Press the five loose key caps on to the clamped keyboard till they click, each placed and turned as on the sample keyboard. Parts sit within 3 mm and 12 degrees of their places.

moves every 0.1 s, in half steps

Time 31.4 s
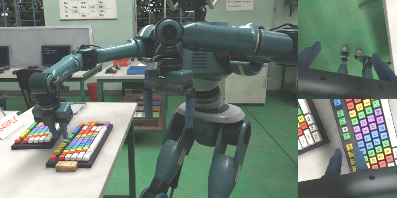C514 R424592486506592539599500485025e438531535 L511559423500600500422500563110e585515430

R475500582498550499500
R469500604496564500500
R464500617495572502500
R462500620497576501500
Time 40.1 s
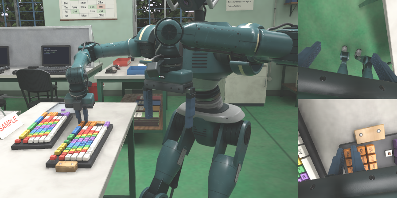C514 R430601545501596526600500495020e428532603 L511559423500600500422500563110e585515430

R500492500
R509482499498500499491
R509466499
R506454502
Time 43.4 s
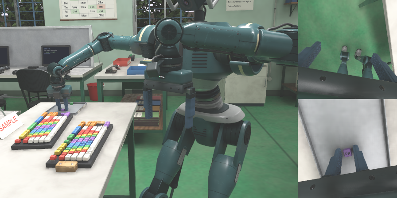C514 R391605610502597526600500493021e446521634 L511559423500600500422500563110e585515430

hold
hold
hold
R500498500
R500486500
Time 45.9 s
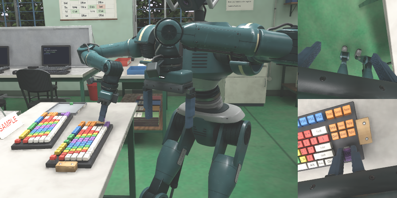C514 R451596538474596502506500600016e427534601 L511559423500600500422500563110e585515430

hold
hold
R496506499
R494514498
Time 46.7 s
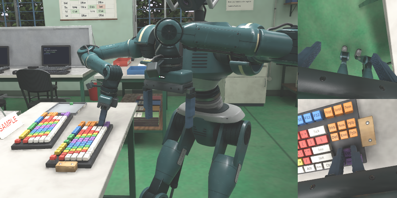C514 R450600537474597501506500600016e428535601 L511559423500600500422500563110e585515430

R500510500
R500510500
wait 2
R500504500
R500498500
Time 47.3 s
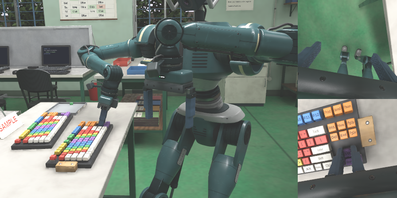C514 R450600537474596501506500600016e428535601 L511559423500600500422500563110e585515430

hold
hold
R500498500500500500514
R500496500500500500503
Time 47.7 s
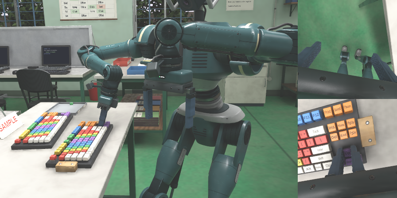C514 R450600537474597501506500600018e428535601 L511559423500600500422500563110e585515430

R500486500499500502500
R500476500501500503500
R499466502501502503500
R495464507501506503506
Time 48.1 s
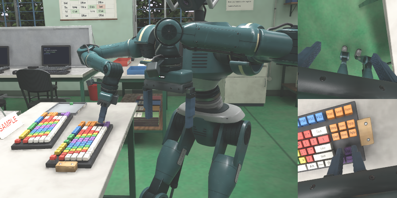C514 R450596537473596502506500600019e427534601 L511559423500600500422500563110e585515430

R487474523501518503500
R478490541500534504500
R466498562500552504500
R457500580500564504500
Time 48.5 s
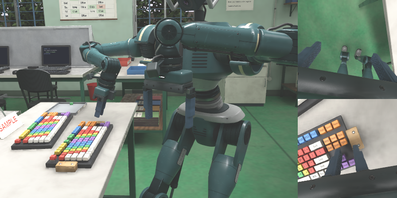C514 R445592546471595509529500596025e430531608 L511559423500600500422500563110e585515430

R451500588501572503500
R449500594503576503500
R447500593503576503500
R450500592505576504500
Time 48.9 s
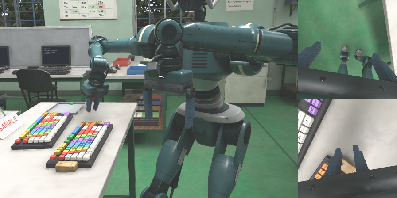C514 R435592565478595524575500566025e438525624 L511559423500600500422500563110e585515430

R450500592506576502500
R450498592506576502500e538484547
R447498593504576501500e540488541
R450500592504576501500e533492532
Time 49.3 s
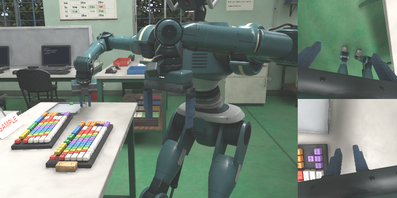C514 R425592582492593535597500523025e447521634 L511559423500600500422500563110e585516430

R449500594504576500500
R449500594504574500500
R449500594505574498500
R447500593505576498500
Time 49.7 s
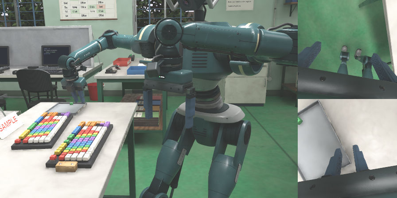C514 R413592605516592536592499461025e451519638 L511559423500600500422500563110e585515430

R448500591503576499500
R450500592503576499500
R449500594503574499500
R451502588503572499500
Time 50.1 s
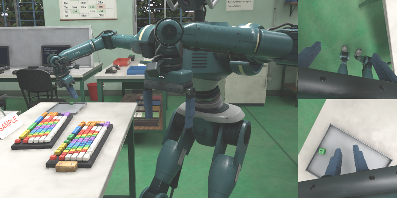C514 R402592624535591523557499418025e450519637 L511559423500600500422500563110e585515430

R457514578500562500500
R466526562500550500500
R476530540502532501500
R486526520502516501500
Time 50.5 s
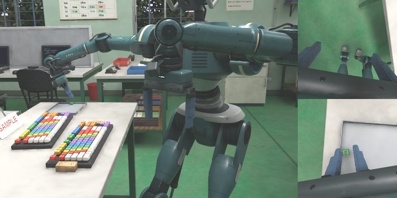C514 R395595637541591510524499403025e443523631 L511559423500600500422500563110e585515430

R495516509502506501500
hold
hold
hold
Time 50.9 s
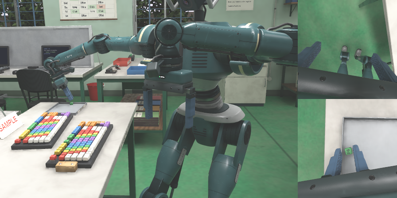C514 R394598639541591508519500402025e442523629 L511559423500600500422500563110e585515430

R506510483500498500500
R514520469
R513520477500498500500
R505514493
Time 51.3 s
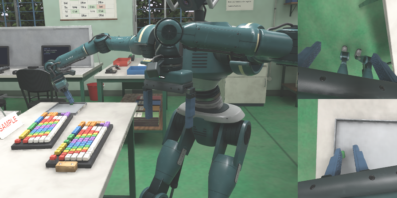C514 R396601635541591509520500402025e443523630 L511559423500600500422500563110e585515430

R500506496
R498502489
R498502484
R498502484
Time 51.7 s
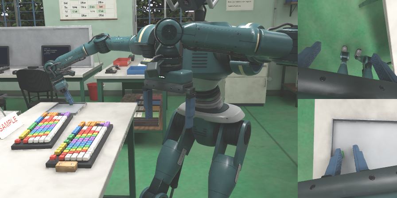C514 R396602633541591509520501402025e443523630 L511559423500600500422500563110e585515430

R498502484
R498502484
R498500489
R498496495
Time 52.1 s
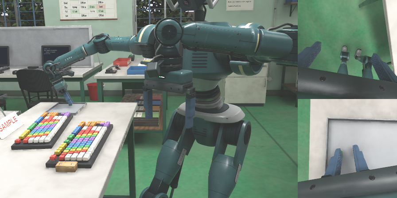C514 R396602630541591509520500402025e442523630 L511559423500600500422500563110e585515430

R497486507
R495478518
R493482525
R491490524
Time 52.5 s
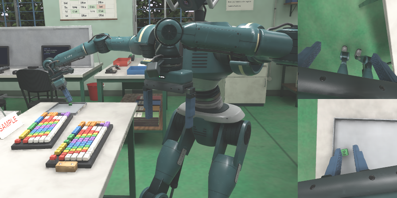C514 R394598633541591509520500402025e442523630 L511559423500600500422500563110e585515430

R494496515
hold
hold
hold
R499512502500502500500
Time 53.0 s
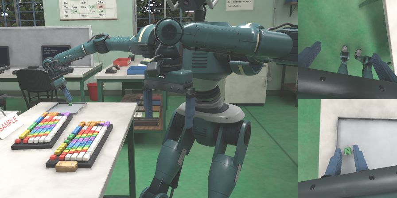C514 R394598635541591509520500402025e442523629 L511559423500600500422500563110e585515430

R499522504500504500500
R499526504
R499522502
R500514500
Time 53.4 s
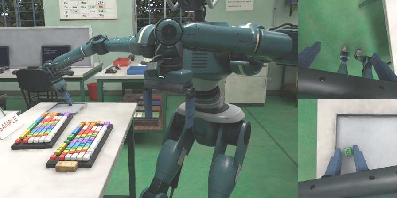C514 R394603635541591508519500402025e440525627 L511559423500600500422500563110e585515430

R500506500500500500486
hold
R500500500
hold
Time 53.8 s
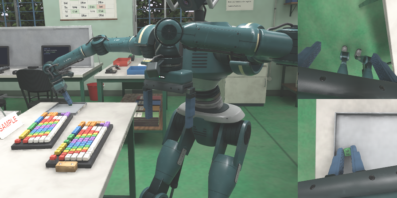C514 R394603636541591508519500402016e440525627 L511559423500600500422500563110e585515430

R500498500
R500486500
R501472498
R502454494500498500500
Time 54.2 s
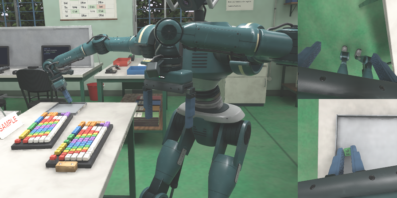C514 R394599635541591508519500402016e441524628 L511559423500600500422500563110e585515430

R505448482500494500500e519492524
R511458459500488500500e519494524
R518478432501482498500e513498516
R524492404501476498500
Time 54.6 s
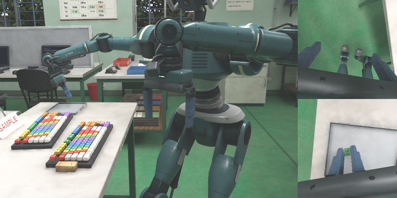C514 R396592624540591513529501404016e445522633 L511559423500600500422500563110e585515430

R528498389501470498500
R530498379498466499500
R529500374498466499500
R529500374498466499500
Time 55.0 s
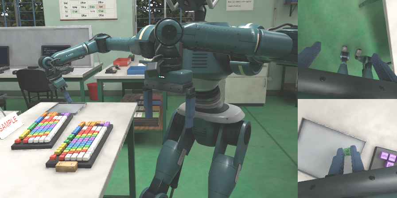C514 R402592599536591522552500414016e442523630 L511559423500600500422500563110e585515430

R530500377500466500500
R530500377500466500500
R530500377500468500500
R530500377498466499500
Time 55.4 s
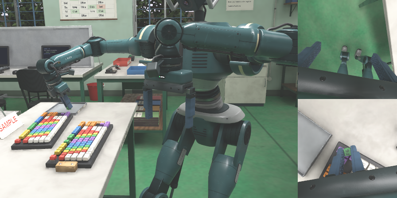C514 R409592572529591530571501430016e434526619 L511559423500600500422500563110e585515430

R530500377498466499500e459512418
R530500377500468500500
R530498377500466500500
R530500379500466500500
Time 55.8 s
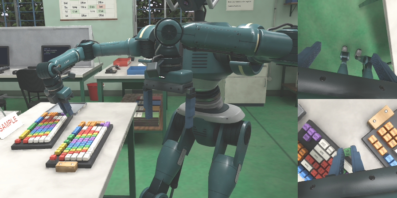C514 R415592546521591537587500450016e426529599 L511559423500600500422500563110e585516430

R530500377500466500500
R531500375500466500500
R531500375498466499500e499498380
R530500379498466499500e509488377
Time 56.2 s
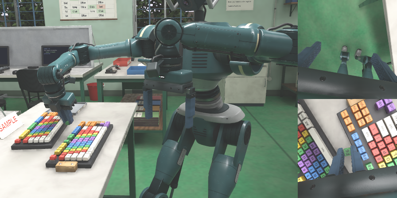C514 R421592520512590541596500473016e424531574 L511559423500600500422500563110e585515430

R529502380500468500500e519476377
R527506397499472502500e525484390
R519508417499478502500
R513512449498486499500
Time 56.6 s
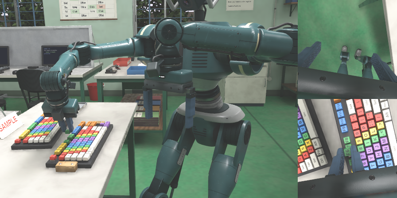C514 R426593499503590543600500492016e429529551 L511559423500600500422500563110e585515430

R506514474498492499500
R502508490
hold
hold
R499510504
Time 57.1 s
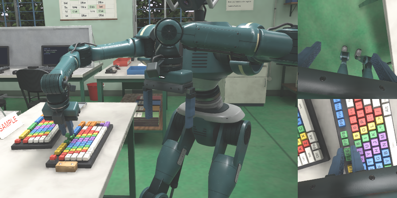C514 R427595497503591542600500494016e431530547 L511559423500600500422500563110e585515430

R497518507500498500500
R497522507
R499520504
R500516500
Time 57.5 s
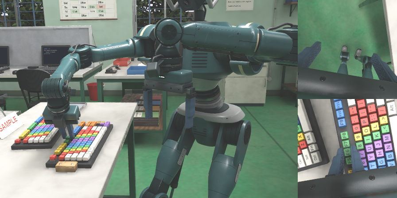C514 R426598498502591542600500495016e430531548 L511559423500600500422500563110e585515430

R501514498
R500512500
R500512500
hold
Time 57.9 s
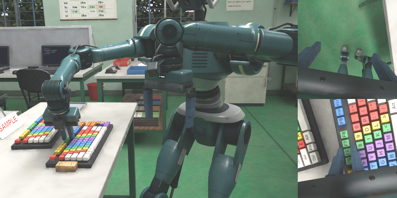C514 R426600498502591542600500495016e431532547 L512559423500600500422500563110e585515430

hold
R499506502
R499500502
hold
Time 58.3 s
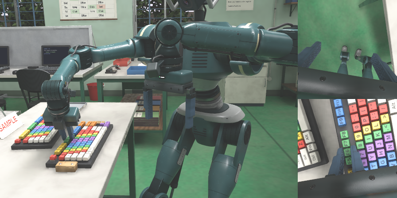C514 R426600498502591542600500495016e431532548 L511560423500600500422500563110e585515430

hold
R500498500500500500514
R500498500502500501503
R502496501
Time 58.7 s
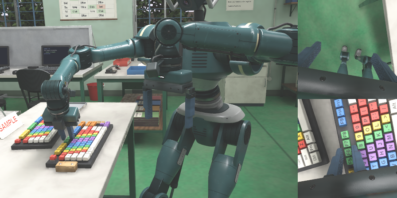C514 R426599498502591542600500495019e431532548 L511559423500600500422500563110e585515430

R502482501500500500500
R500464500
R500442500e495466502
R503428499500500500531e494446504
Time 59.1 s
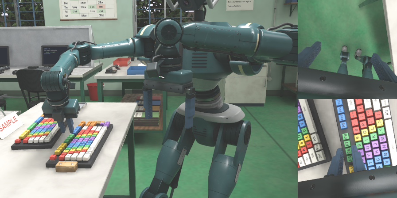C514 R426590498502591542600500495019e430528548 L511559423500600500422500563110e585515430

R513420501e499432504
R523418500e503426503
R535420498e510422497
R542424497e513430494
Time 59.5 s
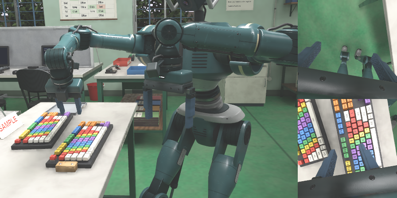C514 R432573498502591542600500495050e431513549 L511559423500600500422500563110e585516430

R535444498e511450498
R524466499e508472497
R511486500e504484500
Re502492501
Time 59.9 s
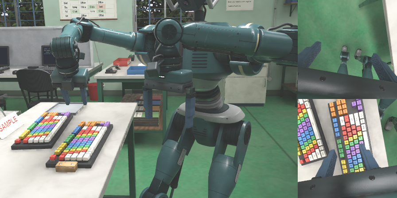C514 R436567498502591542600500495050e432505549 L511559423500600500422500563110e585515430

hold
hold
hold
hold
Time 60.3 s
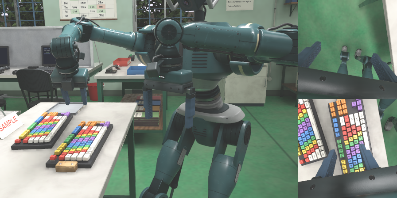C514 R436567498502591542600500495050e432505549 L511559423500600500422500563110e585515430

hold
hold
hold
hold
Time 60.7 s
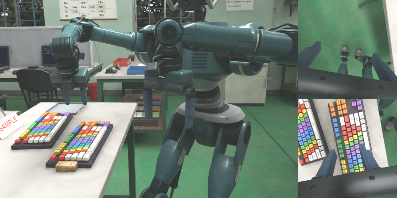C514 R436567498502591542600500495050e432505549 L511559423500600500422500563110e585515430

done
